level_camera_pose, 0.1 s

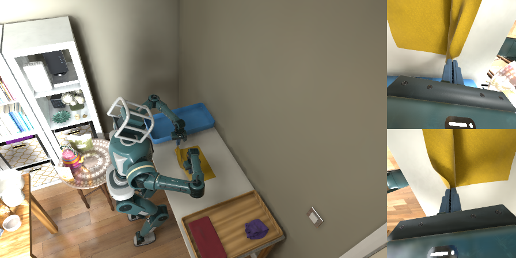R 48 1571 1048, -6 100 -3, 90 7 44, 2. L -51 1576 1304, -7 100 -2, -95 -8 -30, 2. Base. Camera 2451, 3 73 68, 100 -4 0
R512893512494600497590507544002 L487894576493600498405492470002 B500500500

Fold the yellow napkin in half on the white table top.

R519893514490599497594510533001 L494894578491599496409490459000
